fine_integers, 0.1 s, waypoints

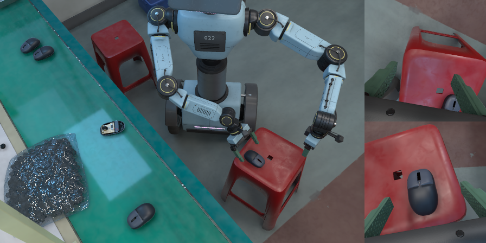R 454 213 517, 36 53 -77, 83 -56 0, 110. L 450 475 592, 0 0 -100, 83 -56 0, 88. Camera 1218 102 1928, -53 -13 -84, -13 99 -7
45388,21324,51738,-23709,-12594,-8633,11000,45029,47487,59161,27744,14729,-13,8817

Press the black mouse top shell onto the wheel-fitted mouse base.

45498,21257,51806,-23667,-12666,-8620,11000,45037,47508,59153,27805,14598,24,8817
